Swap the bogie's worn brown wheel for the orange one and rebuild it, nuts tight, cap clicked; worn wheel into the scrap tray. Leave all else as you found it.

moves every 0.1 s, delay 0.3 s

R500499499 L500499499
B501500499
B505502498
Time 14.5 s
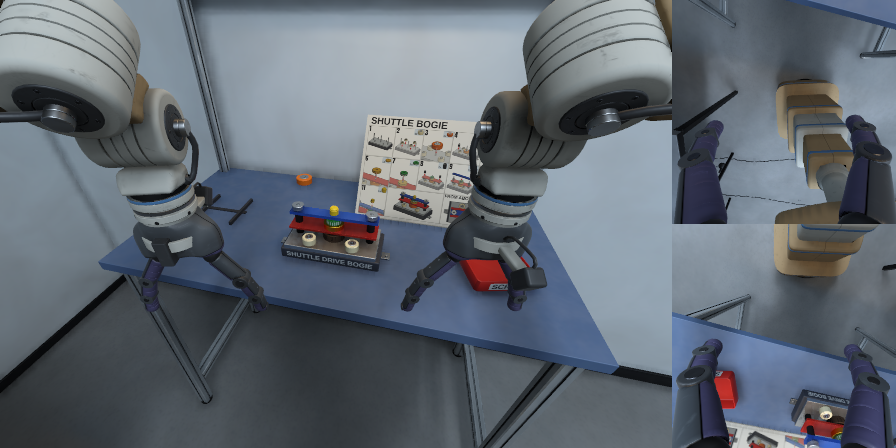C536 R545580317500600500400500500126t500426646i500574647e588496285 L457579317500600500600500500126t500575646i500426647e414497284

B510504496
B515506494
B521507491
B526509489
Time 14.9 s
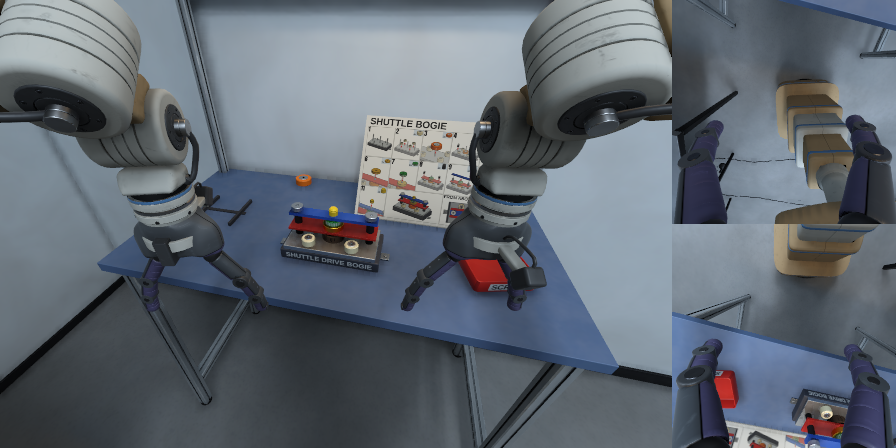C536 R545580317500600500400500500126t500426646i500574647e588496285 L457579317500600500600500500126t500575646i500426647e414497284

B530510488
B534512486
B537513484
B541514483
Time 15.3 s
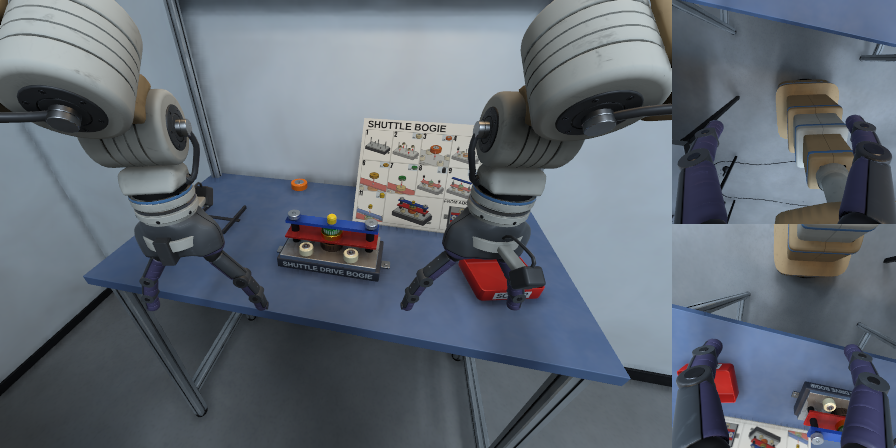C536 R545580318500600500400500500126t500426646i500574647e588496284 L457579317500600500600500500126t500575646i500426647e414497283

B543515482
B547516481
B548516480
B548516480
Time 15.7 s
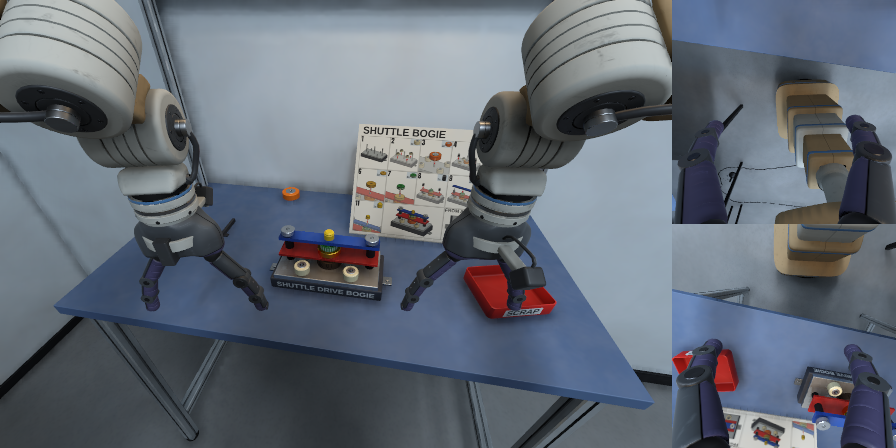C536 R545580317500600500400500500126t500426646i500574647e588496283 L457579317500600500600500500126t500575646i500426647e414497282

B547516480
B548517480
B547516481
B546516481
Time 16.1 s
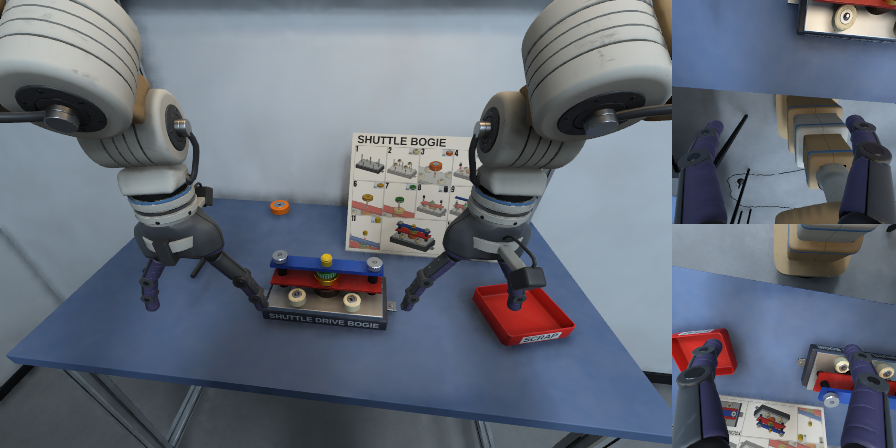C536 R545580317500600500400500500126t500426646i500574647e588496283 L457579317500600500600500500126t500575646i500426647e414497281

B544515482
B541514483
B538513484
B533512486
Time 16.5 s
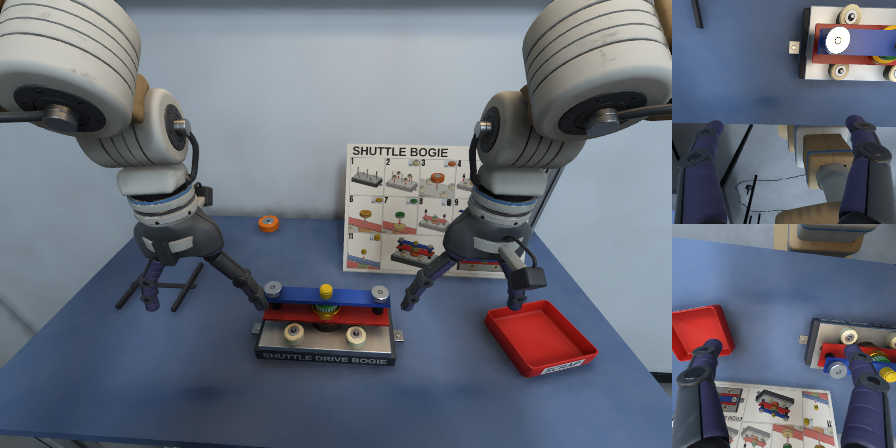C536 R545580317500600500400500500126t500426646i500574647e588496283 L457579317500600500600500500126t500575646i500426647e414497281

B529510488
B525508490
B520507491
B515505494
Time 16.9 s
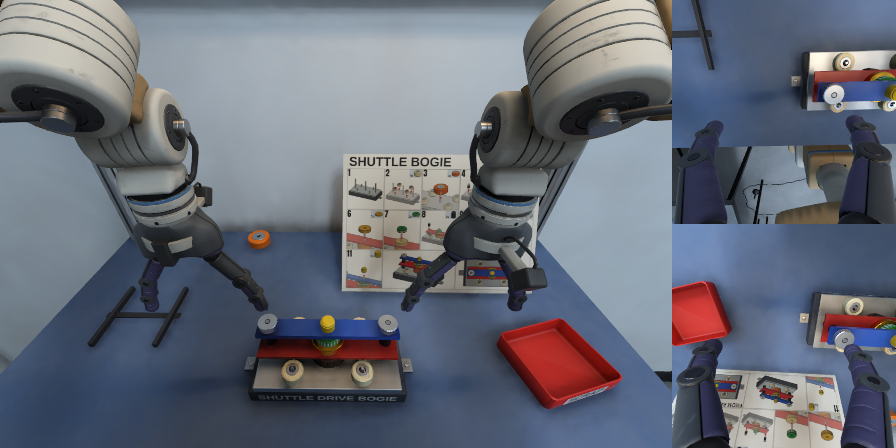C536 R545580317500600500400500500126t500426646i500574647e588496283 L457579316500600500600500500126t500575646i500426647e414497282

B510504496
hold
hold
hold
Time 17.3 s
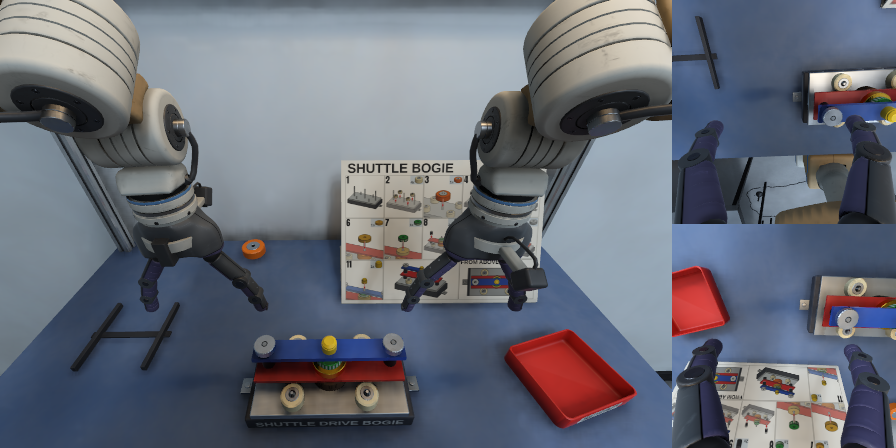C536 R545580317500600500400500500126t500426646i500574647e588496284 L457579316500600500600500500126t500575646i500426647e414497283

hold
hold
hold
hold
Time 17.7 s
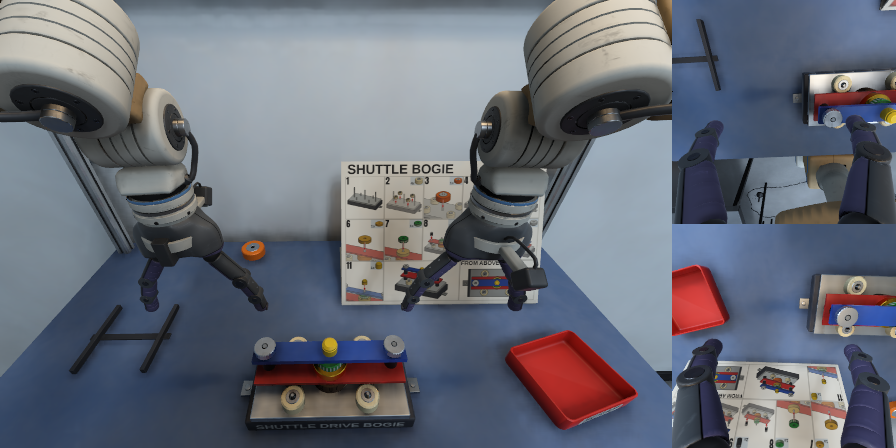C536 R545580317500600500400500500126t500426646i500574647e588496285 L457579317500600500600500500126t500575646i500426647e414497285

hold
R497499498500503500500t500510500i500490500 L502499498500503500500t500489500i500511500
R493499497500507500500t500512500i500488500 L503499498500506500500t500488500i500512500
R487499495500512500500t500511500i500489500 L506499497500511500500t500489500i500511500
R482498493501517500500t500508499i500490499 L508499496501515500500t500492499i500510499
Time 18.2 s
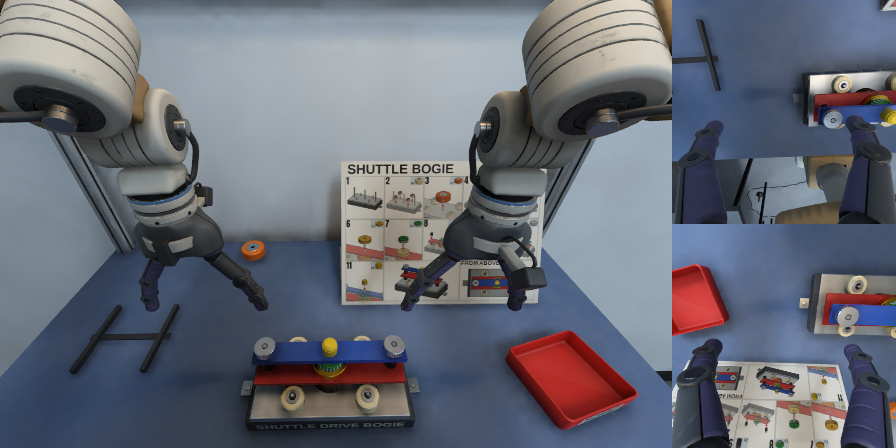C536 R545580317500600500400500500126t500426646i500574647e588496285 L457579317500600500600500500126t500575646i500426647e414497284

R479498492501519500500t500506500i500489500 L510499495501518500500t500494500i500511500
R479498492500520501500t500505500i500489500 L511499495500518500500t500495500i500511500
R479499493500520501500t500506500i500488500 L511499495500519500500t500494500i500512500
R479499493500520500500t500507500i500489500 L511499495500519500500t500493500i500512500
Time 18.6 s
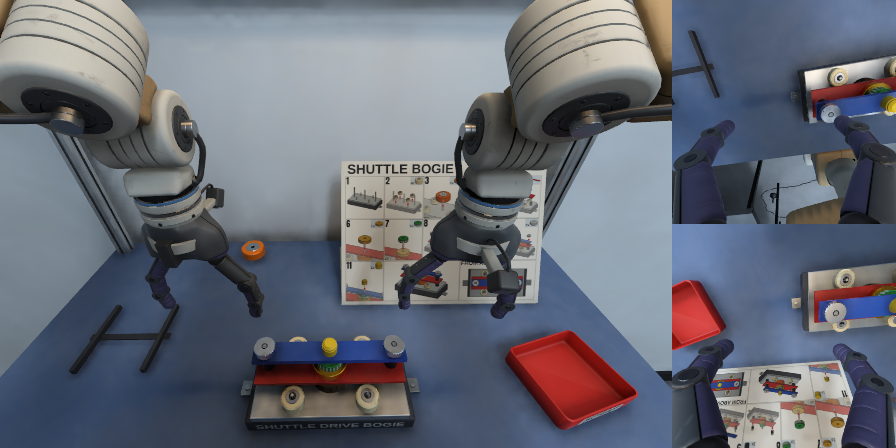C536 R540580316500600500401500516104t500439646i500560647e585496286 L459579316500600500599500486104t500561646i500440647e415496284

R479499492500520500500t500508500i500489500e481496499 L510499495500519500500t500492500i500512500
R480499492500520501500t500508500i500488500e482495498 L510499495500519500500t500492500i500512500
R483502493500520501500t500508500i500488500e486501501 L510499495500519500500t500492500i500512500
R486506495500520501500t500508500i500488500 L511499495500519500500t500492500i500512500
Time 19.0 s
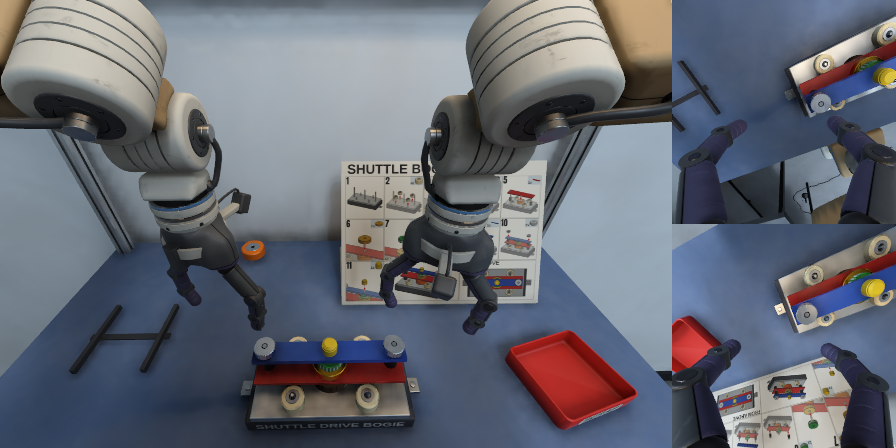C536 R531580313500600500410500543082t500447646i500546647e578497288 L464579314500600500592500460082t500553646i500454647e419495284

R492511497500519500500t500508500i500495500 L511499496500518500500t500492500i500505500
R496513498500517500500t500510500i500494500 L511498496500518500500t500489500i500505500
R499513498500510500500t500512500 L511499495500518500500t500488500
R500511498t500502500i500495499 L511499495500519499500t500498500i500505499
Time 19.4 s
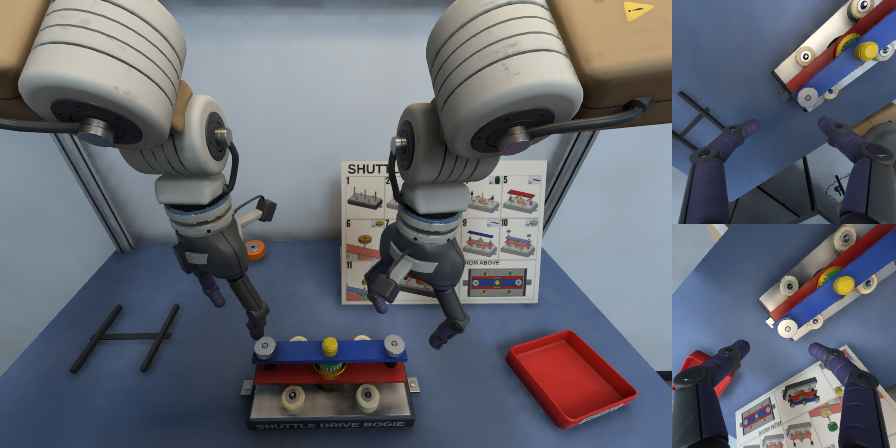C536 R524581311500600500426500567059t500457646i500533647e572497288 L468579313499600500577501436058t500543646i500468647e423494284

R501506498t500510498i500483495 L510499495500519500500t500491498i500518495
Rt500504499i500495499 L509500496500519500500t500495499i500506499
Rt500514497i500485496 L508502496500519500500t500485496i500516495
R500499499t500500501i500509502 L506504497500519500500t500500501i500491502
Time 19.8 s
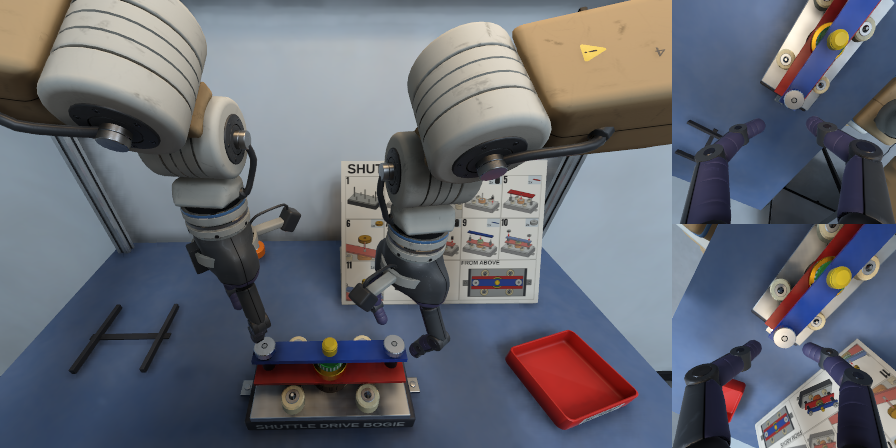C536 R522587311500600500438500578042t500468646i500527647e571501291 L473579311500600500557501418042t500532646i500473647e426493284

Ri500509502 L503506497500519500500
L501508498500518499500
L500509499500517499500
L500508499500515500500
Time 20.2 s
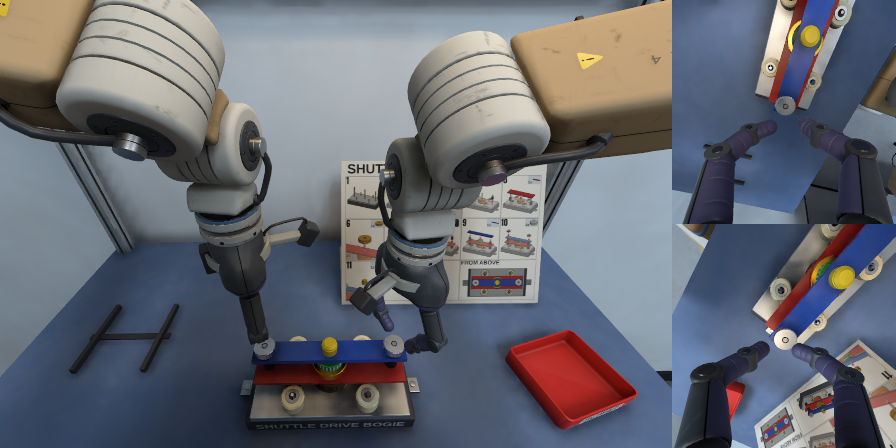C536 R522587311500600500438500578022t500477644i500516644e571501291 L476580310499600500533501406019t500522644i500485643e429493284

L500509499500510500500
L500509498
L500506498
hold
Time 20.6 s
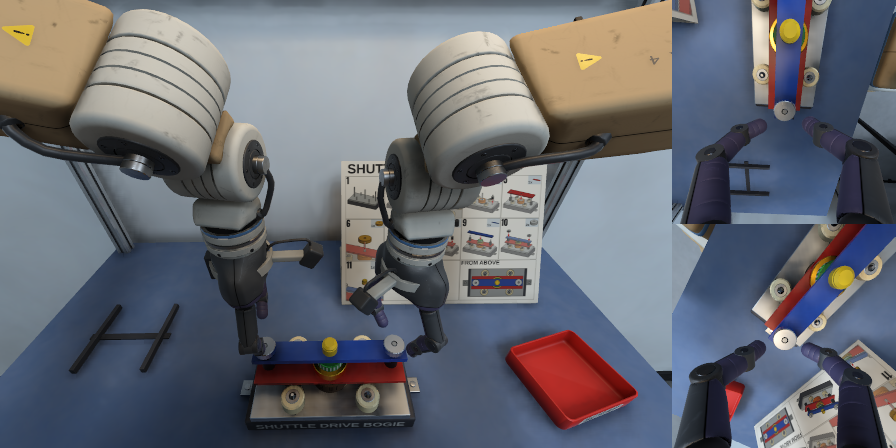C536 R522587311500600500438500578037t500473646i500526646e571501291 L476584310500600500509500400036t500527646i500474646e430494285

L500499499
hold
hold
hold
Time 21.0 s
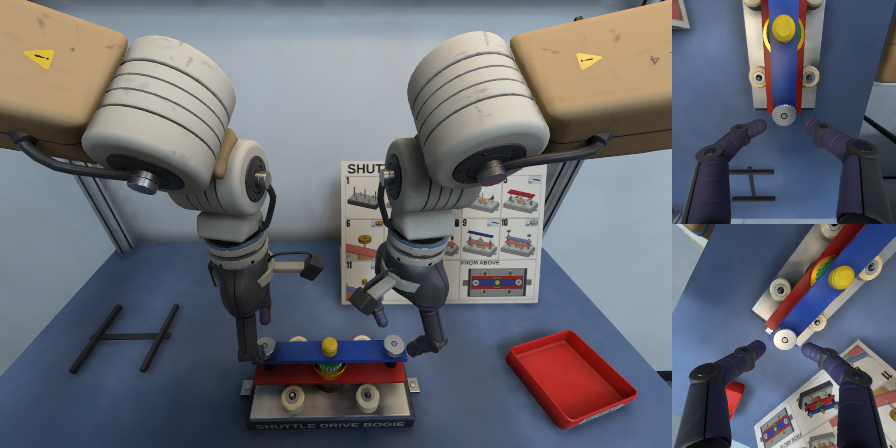C536 R522587311500600500438500578037t500472646i500527646e571501291 L476587310500600500505500400037t500527646i500474646e430495286

L500498499
R500498498
L500498498
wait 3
R500503500 L500503499
R500508500t500505500i500495500 L500508499t500495500i500504501
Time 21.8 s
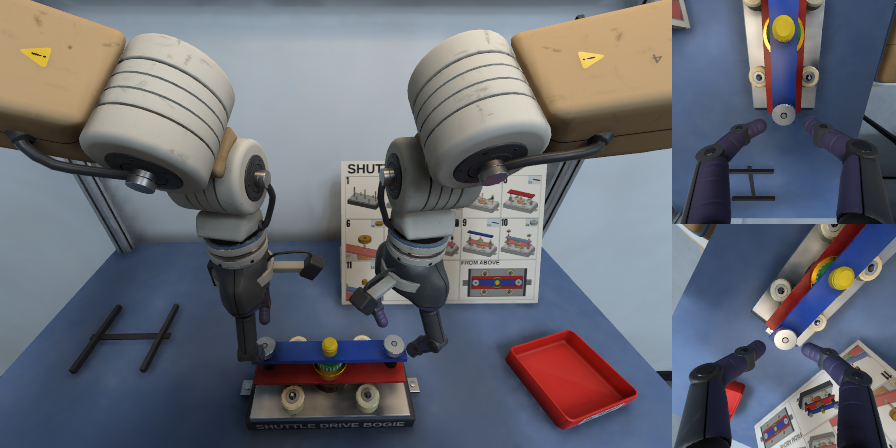C536 R522587310500600500438500578037t500472646i500527646e571501291 L476587310500600500505500400037t500527646i500474646e430495286

R500514500 L500514499
R500518499501500501500t500505500 L500518499t500495500i500504500e505508507
R500512499t500505500i500495500 L500512499t500495500i500506500
R500504499t500505500i500495500 Lt500495500i500506500
R500499498500500500500t500501500i500495500 L500499498t500500499
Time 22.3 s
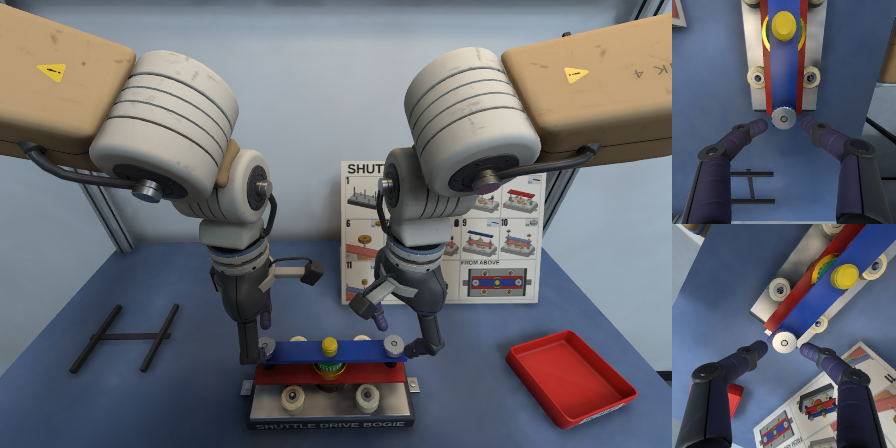C536 R522591311500600500438500578031t500476646i500524646e571503293 L476590310500600500505500400031t500524646i500476647e430497287

Rt500506498i500492498 Lt500495498i500508497
R500499499500498500500t500516493i500477490 L500500499500499500500t500484494i500523490
R500499499500491500500t500525488i500465481 L500499499500491500500t500475489i500535481
R500499499500481500500t500527487i500463479 L500499498500481500500t500473487i500537479
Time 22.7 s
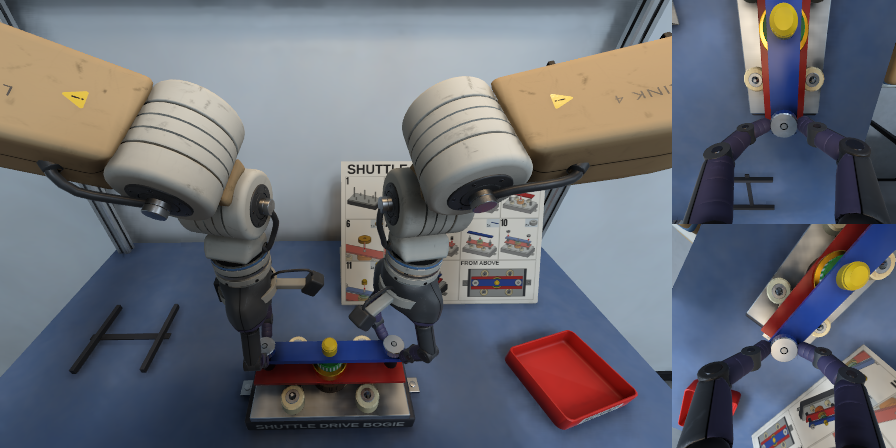C536 R522594311500600501438499578025t500479647i500521647e571505294 L476594310500600500505500400025t500521646i500479648e431498288

R500499499500465500500e497493496 L500499499500465500500t500473487
R500498499501451500500i500463480 L500498499500452500500
R500498499501445500500 L500498499501445500500t500474488
R500499499500443500500 L500498499501443500500
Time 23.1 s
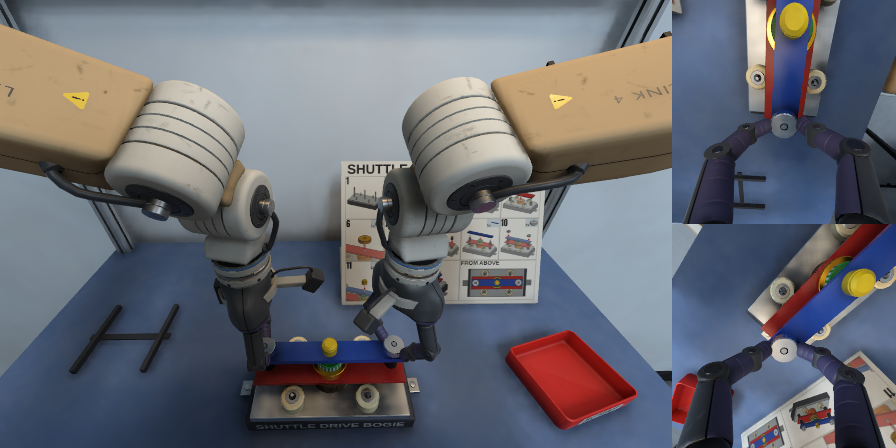C536 R522594311500600500428500569022t500481645i500519646e571505294 L476594310500600500518500402022t500520645i500481646e430499289

R500498499500444499500e494492494 L500498499500443500500
R500498499501443500500 L500499499500443500500
R500498499501443500500 L500499499500443500500
R500499499500444500500e493491493 L500498499500444500500
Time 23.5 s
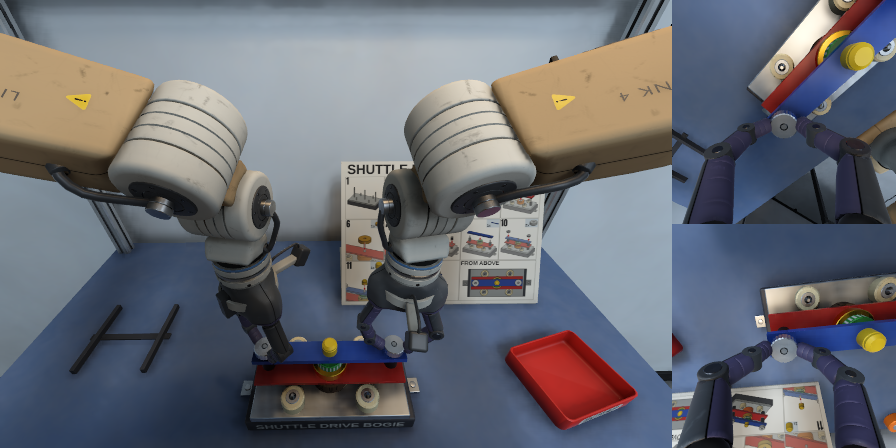C536 R522594311499600500400499503022t500481645i500519646e570502292 L476594310500600501579501438022t500519645i500481646e429502291

R500499499500444499500 L500499499500444500500
R500498499501443499500 L500499499501443500500e500504502
R500499498501444500500 L500499499501444500500e501498499
R500499498500445500500 L500499499500445500500
